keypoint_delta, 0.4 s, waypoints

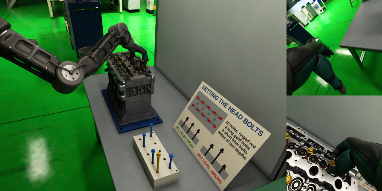R -25 473 1051, -1 100 4, 93 0 36, 24, tips 15 27 124, 24 66 125, 6 66 125, -10 40 66. L -594 619 1272, 0 100 0, -31 0 -95, 96, tips 15 12 123, 21 -106 124, 4 -106 125, -13 -107 122. Camera 782, 0 54 84, 100 0 0

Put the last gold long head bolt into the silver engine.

R499484499498500499506499502t500500500i500500500m500500500r500500500 L500501500501499499501499499
